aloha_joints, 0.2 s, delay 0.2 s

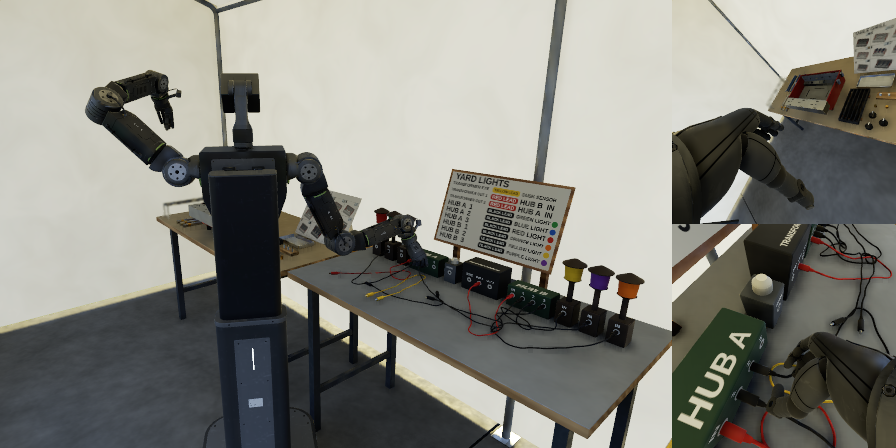R joints 5 18 69 83 -10 -80 97, 224 -690 885, 54 -21 -82, -81 -39 -43, 15, tips 14 20 91, 14 58 92, 6 37 63, -8 34 55, -18 33 50. L joints -8 131 35 97 116 -70 30, 479 304 1435, 0 0 -100, -100 0 0, 81, tips 13 10 103, 18 -89 104, 3 -90 105, -11 -90 102, -24 -88 86. Torso joints 860. Base. Camera -1462 -54 1570, 95 -16 -28, -16 -99 0
[-0.146, 2.282, 0.603, 1.697, 2.033, -1.224, 0.515, 1.00, 0.013, 0.010, 0.103, 0.018, -0.089, 0.104, 0.003, -0.090, 0.105, -0.011, -0.090, 0.102, -0.024, -0.088, 0.086, 0.089, 0.309, 1.211, 1.446, -0.173, -1.396, 1.693, 0.18, 0.014, 0.020, 0.091, 0.014, 0.058, 0.092, 0.006, 0.037, 0.063, -0.008, 0.034, 0.055, -0.018, 0.033, 0.050, 0.860, 0.000, 0.000, 0.000]

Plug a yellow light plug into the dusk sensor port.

[-0.145, 2.282, 0.603, 1.698, 2.033, -1.224, 0.515, 1.00, 0.013, 0.010, 0.103, 0.018, -0.089, 0.104, 0.003, -0.090, 0.105, -0.011, -0.090, 0.102, -0.024, -0.088, 0.086, 0.108, 0.297, 1.232, 1.467, -0.192, -1.409, 1.666, 0.18, 0.014, 0.020, 0.091, 0.014, 0.058, 0.092, 0.006, 0.037, 0.063, -0.008, 0.034, 0.055, -0.017, 0.033, 0.050, 0.861, 0.000, 0.000, 0.000]
